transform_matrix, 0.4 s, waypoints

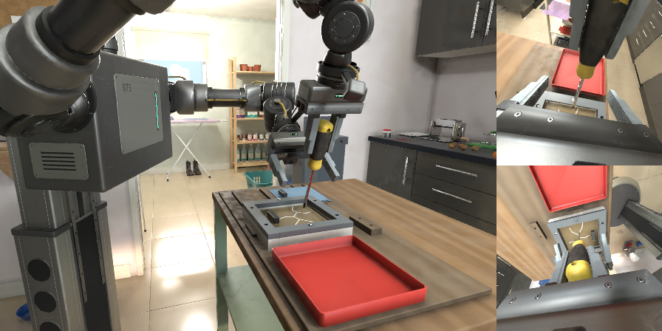R 542 -108 1124, -13 28 -95, -91 -41 0, 33. L 529 -79 1053, 35 -75 -57, -91 -42 0, 110. Base. Camera 474 -670 1216, -12 97 -23, 99 12 0
right matrix: 0.394 -0.910 -0.130 0.542 -0.865 -0.414 0.283 -0.108 -0.311 0.001 -0.950 1.124; gripper: 0.033
left matrix: 0.235 -0.908 0.346 0.529 -0.514 -0.418 -0.749 -0.079 0.825 -0.001 -0.565 1.053; gripper: 0.110
base: 0.000 0.000 0.000

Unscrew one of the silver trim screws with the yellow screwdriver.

right matrix: 0.470 -0.883 -0.006 0.536 -0.883 -0.470 0.013 -0.093 -0.014 -0.001 -1.000 1.132; gripper: 0.000
left matrix: 0.247 -0.912 0.327 0.527 -0.557 -0.410 -0.723 -0.077 0.793 -0.004 -0.609 1.008
base: 0.000 0.000 0.001
